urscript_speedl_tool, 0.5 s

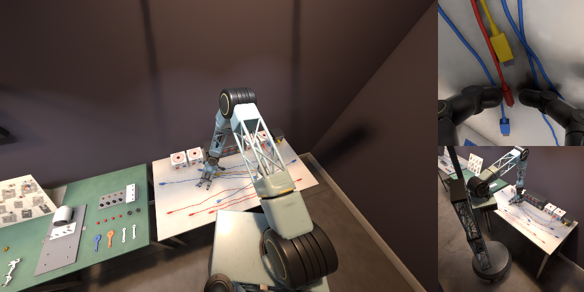R -76 1087 555, -17 99 4, -31 -2 -95, 19, tips 0 -22 158, 30 123 159, 0 20 160, -30 124 158. Base. Head 6 53. Camera 1994, 0 80 61, 100 0 0

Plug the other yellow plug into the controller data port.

speedl(in_tool([0.000, -0.001, 0.004, 0.00, 0.00, 0.00]), a=5)
rq_move(238)
set_thumb([0.000, -0.003, 0.001])
set_index([0.000, 0.000, 0.000])
set_middle([0.000, -0.016, 0.000])
set_ring([0.000, 0.000, 0.000])
set_base([0.000, 0.000, 0.000])
set_head([0.00, 0.00])
